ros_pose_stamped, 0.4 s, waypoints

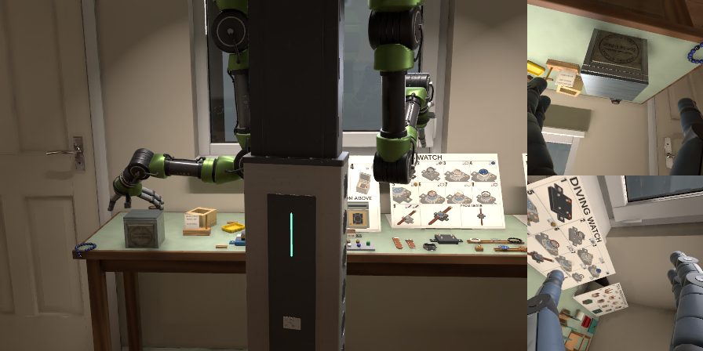R 563 -315 412, 91 -18 -36, 35 -7 93, 126, tips 0 -75 146, 12 74 147, -12 74 147. L 160 617 161, 63 14 -77, -28 96 -5, 126, tips 0 86 139, 12 -85 140, -12 -85 139. Base. Camera -1446 -292 656, 94 27 -21, 27 -96 -2
right_pose: {position: {x: 0.5625, y: -0.3149, z: 0.4115}, orientation: {x: 0.639, y: 0.522, z: 0.359, w: 0.436}}
right_gripper: {position: 0.1261}
right_thumb: {thumb_x: 0.0000, thumb_y: -0.0749, thumb_z: 0.1456}
right_index: {index_x: 0.0115, index_y: 0.0737, index_z: 0.1467}
right_middle: {middle_x: -0.0115, middle_y: 0.0737, middle_z: 0.1467}
left_pose: {position: {x: 0.1604, y: 0.6167, z: 0.1608}, orientation: {x: -0.142, y: 0.929, z: 0.023, w: 0.341}}
left_gripper: {position: 0.1261}
left_thumb: {thumb_x: 0.0000, thumb_y: 0.0860, thumb_z: 0.1387}
left_index: {index_x: 0.0115, index_y: -0.0851, index_z: 0.1396}
left_middle: {middle_x: -0.0115, middle_y: -0.0853, middle_z: 0.1393}
base: {forward: 0.0000, left: 0.0000, turn_left: 0.000}

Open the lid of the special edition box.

right_pose: {position: {x: 0.5624, y: -0.3150, z: 0.4115}, orientation: {x: 0.639, y: 0.522, z: 0.359, w: 0.436}}
right_index: {index_x: 0.0115, index_y: 0.0736, index_z: 0.1468}
right_middle: {middle_x: -0.0115, middle_y: 0.0736, middle_z: 0.1467}
left_pose: {position: {x: 0.1693, y: 0.6181, z: 0.1487}, orientation: {x: -0.141, y: 0.929, z: 0.022, w: 0.340}}
left_thumb: {thumb_x: 0.0000, thumb_y: 0.0820, thumb_z: 0.1417}
left_index: {index_x: 0.0115, index_y: -0.0812, index_z: 0.1426}
left_middle: {middle_x: -0.0115, middle_y: -0.0812, middle_z: 0.1425}
base: {forward: -0.0001, left: 0.0001, turn_left: 0.000}
